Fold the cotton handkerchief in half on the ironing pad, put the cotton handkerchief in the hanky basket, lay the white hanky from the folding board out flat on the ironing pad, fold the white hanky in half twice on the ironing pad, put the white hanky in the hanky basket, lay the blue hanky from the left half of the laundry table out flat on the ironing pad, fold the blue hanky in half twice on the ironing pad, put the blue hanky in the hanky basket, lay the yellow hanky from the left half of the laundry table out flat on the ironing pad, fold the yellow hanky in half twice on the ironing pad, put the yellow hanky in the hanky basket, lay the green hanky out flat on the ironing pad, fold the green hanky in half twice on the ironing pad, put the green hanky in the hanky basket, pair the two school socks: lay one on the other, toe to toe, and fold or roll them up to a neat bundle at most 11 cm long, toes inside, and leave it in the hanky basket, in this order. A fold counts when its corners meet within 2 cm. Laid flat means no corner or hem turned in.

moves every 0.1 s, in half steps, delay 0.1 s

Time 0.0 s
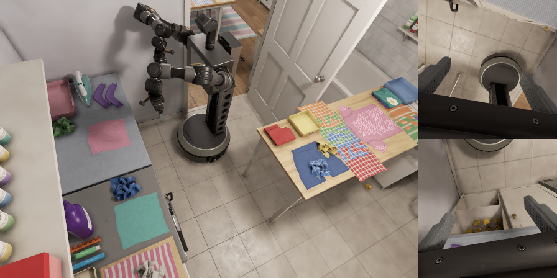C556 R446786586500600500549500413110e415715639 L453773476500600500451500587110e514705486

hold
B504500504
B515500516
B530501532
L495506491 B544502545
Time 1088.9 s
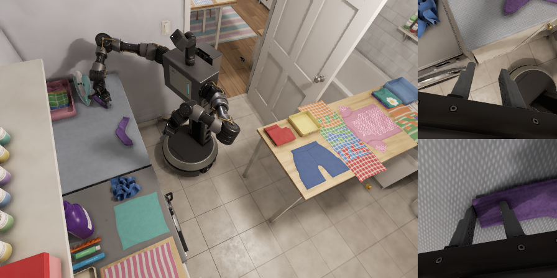C556 R345846548498600502423497563038e354749600 L461792449450587500514509599038e550738422

R500502500500500500495
hold
R500502500500500500495
hold
R502502501501500498497
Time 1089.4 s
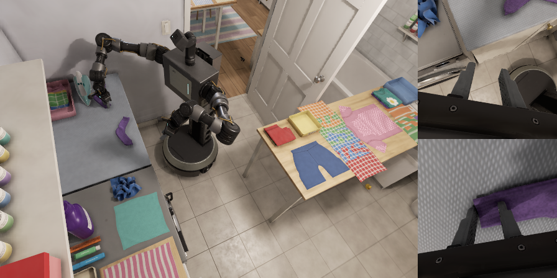C556 R345847548497600502423497563033e354749600 L461792449450587500514509599038e550738422

hold
R500502500500500500496
hold
hold
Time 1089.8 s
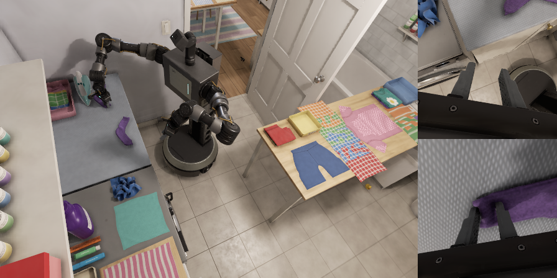C556 R345847548498600502423497563027e354749600 L461792449450587500514509599038e550738422

hold
R500502500498500499495
hold
hold
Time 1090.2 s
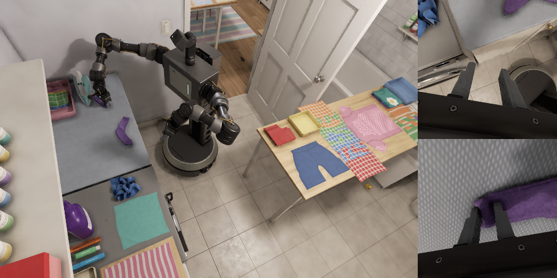C556 R345847548497600501423497563022e354749600 L461792449450587500514509599038e550738422

hold
R500502500501500498495
hold
R502502501500500500497
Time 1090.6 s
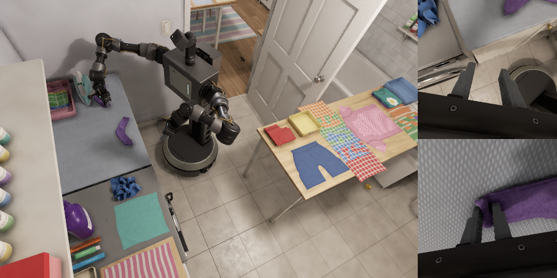C556 R345846548498600502423497563017e354749600 L461792449450587500514509599038e550738422

hold
R500502500500500500496
hold
hold
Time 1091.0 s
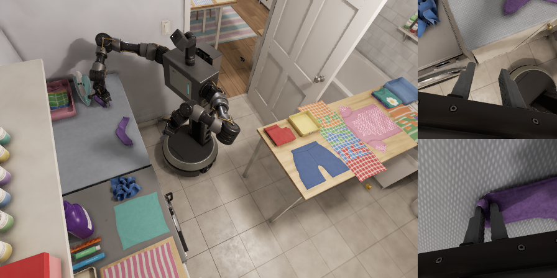C556 R345846548498600502423497563011e354749600 L461792449450587500514509599038e550738422

hold
R500502500500500500497
hold
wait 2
R500502500500500500497
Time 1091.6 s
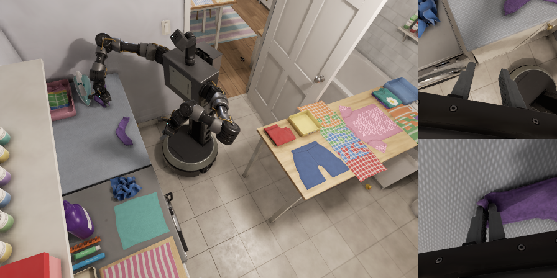C556 R345846548498600502423497563006e354749600 L461792449450587500514509599038e550738422

hold
hold
hold
hold
R500502500500500500504
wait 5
R504484495
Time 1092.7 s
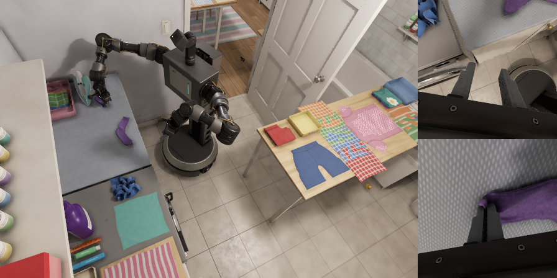C556 R345846548497600502423497563003e354749600 L461792449450587500514509599038e550738422

R510464489
R514440480498504499500
R518426473497508501500e511454496
R518420468496512500500e513450491
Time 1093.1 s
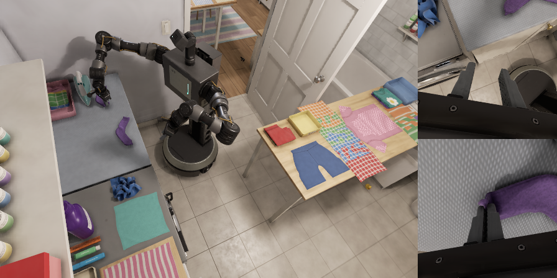C556 R347838545498600501424498565003e354745600 L461792449450587500514509599038e550738422

R515422465495514502500
R514422462495516502500
R514424462495518502500
R516424459493518501500
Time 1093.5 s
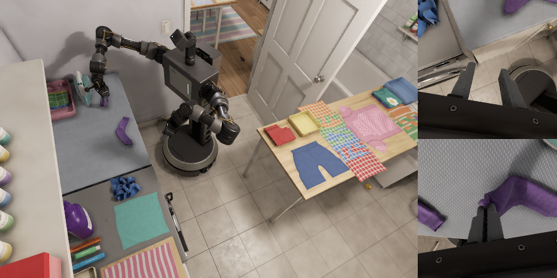C556 R350822538496600497431499572003e357736598 L461792449450587500514509599038e550738422

R522426455492518503500e524448478
R528432451495518502500e530442470
R534440448495518502500e528450465
R540444444493518501500
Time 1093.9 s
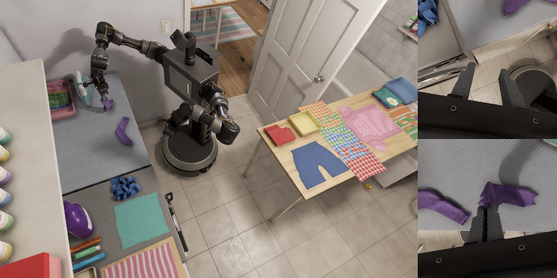C556 R355807528494600493441502581003e362726594 L461792449450587500514509599038e550738422

R543448443492518503500
R543450443492518503500e536456458
R543450443495518502500e542452456
R544448441495516502500e542458456
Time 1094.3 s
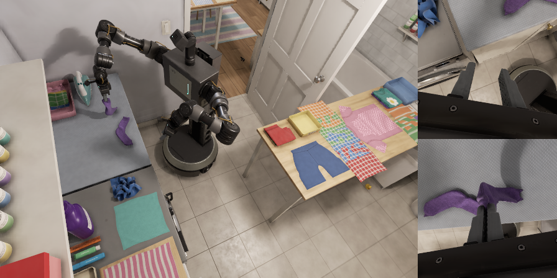C556 R364795515490599489453505588003e370715583 L461792449450587500514509599038e550738422

R545450440493516501500
R542454440492518503500
R539454439492518503500e545466453
R535462433492518503500e554464448
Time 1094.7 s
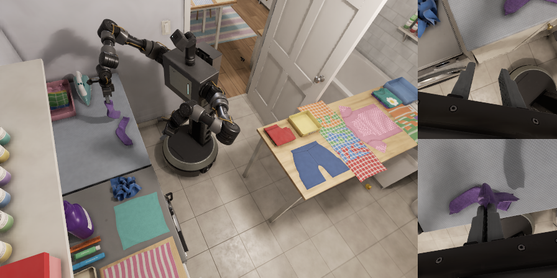C556 R373785502487598486464509593003e378709574 L461792449450587500514509599038e550738422

R532468424492520503500
R526480419492520503500
R517490415492518503500
R511496414492518503500
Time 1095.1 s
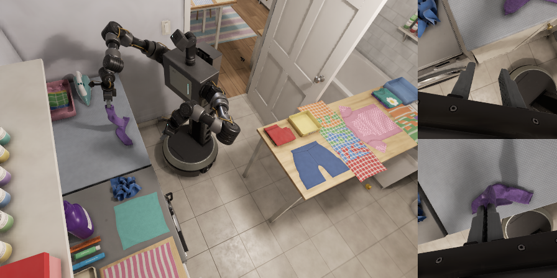C556 R378780486483597483477513596003e388706560 L461792449450587500514509599038e550738422

R511498414492518503500
R511498412492518503500
R511498414492518503500
R511498418494518504500
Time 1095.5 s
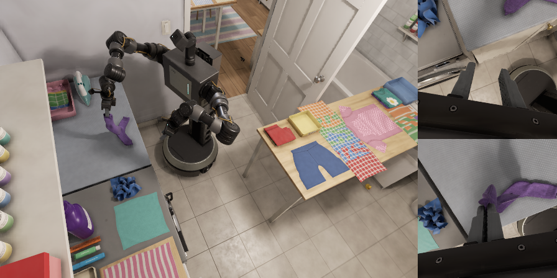C556 R380780468480596480490518598003e398711544 L461792449450587500514509599038e550738422

R508500428494514504500
R506500447495510502500
R503498466495508502500
R501498485
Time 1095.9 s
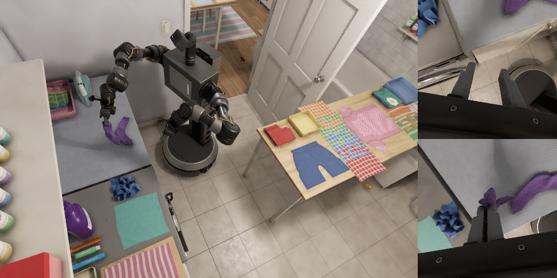C556 R382780457477595480497520598003e407716534 L461792449450587500514509599038e550738422

hold
R498500499
hold
hold
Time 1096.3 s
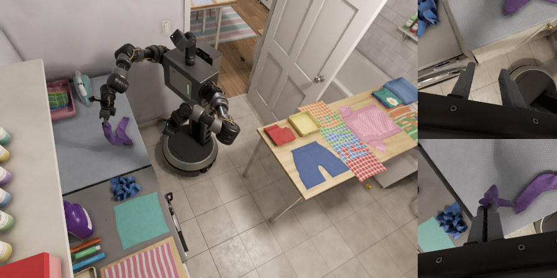C556 R381780455476595479498521598003e409717532 L461792449450587500514509599038e550738422

hold
hold
hold
hold
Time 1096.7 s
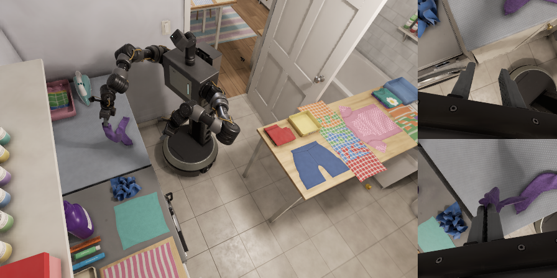C556 R382780455476595479498521598003e409717532 L461792449450587500514509599038e550738422

hold
hold
hold
hold
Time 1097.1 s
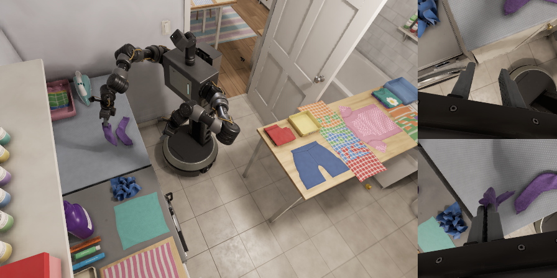C556 R381780455476595479498521598003e409717532 L461792449450587500514509599038e550738422

hold
hold
hold
hold
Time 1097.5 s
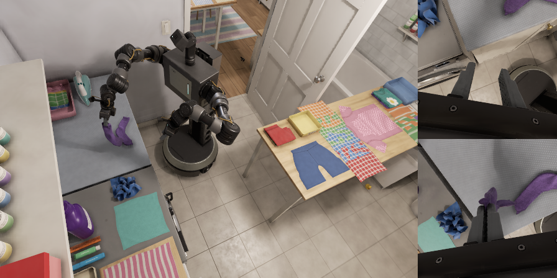C556 R381780455476595479498521598003e409717532 L461792449450587500514509599038e550738422

hold
hold
hold
hold
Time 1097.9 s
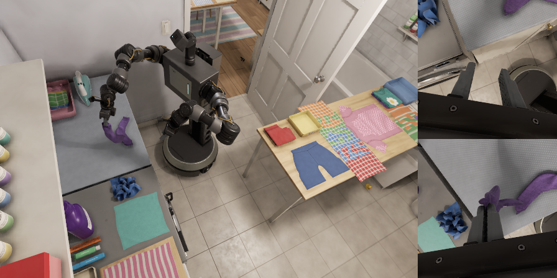C556 R381780455476595479498521598003e409717532 L461792449450587500514509599038e550738422

hold
hold
hold
hold
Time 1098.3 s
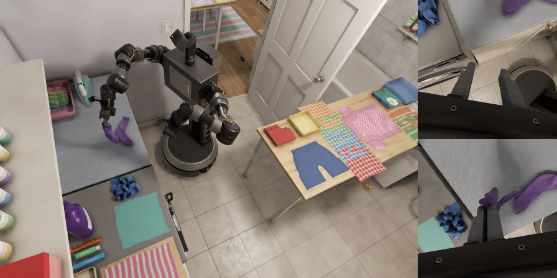C556 R381780455476595479498521598003e409717532 L461792449450587500514509599038e550738422

hold
hold
hold
hold
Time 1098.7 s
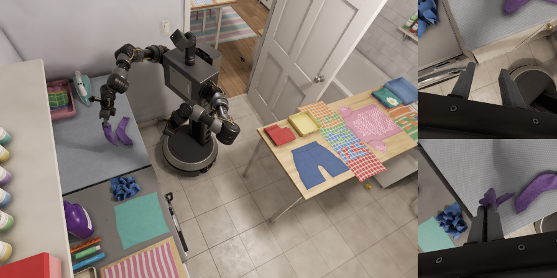C556 R381780455476595479498521598003e409717532 L461792449450587500514509599038e550738422

hold
hold
hold
hold
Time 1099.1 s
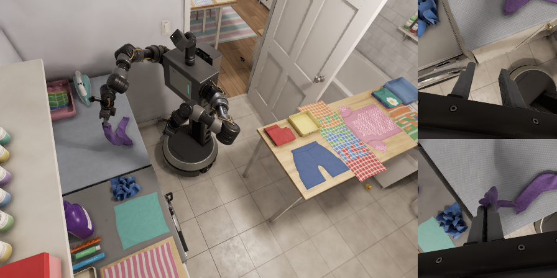C556 R381780455476595479498521598003e409717532 L461792449450587500514509599038e550738422

hold
hold
hold
hold
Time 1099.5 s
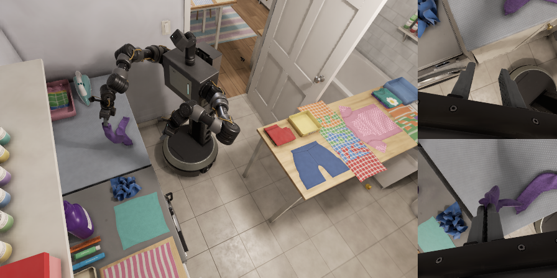C556 R381780455476595479498521598003e409717532 L461792449450587500514509599038e550738422

hold
hold
hold
hold
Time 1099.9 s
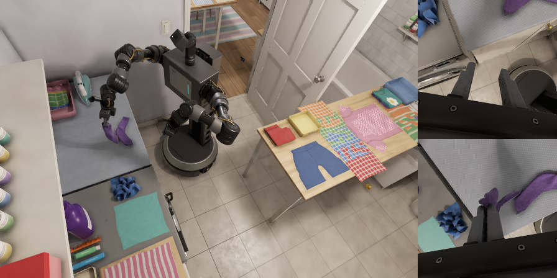C556 R381780455476595479498521598003e409717532 L461792449450587500514509599038e550738422

hold
hold
hold
hold
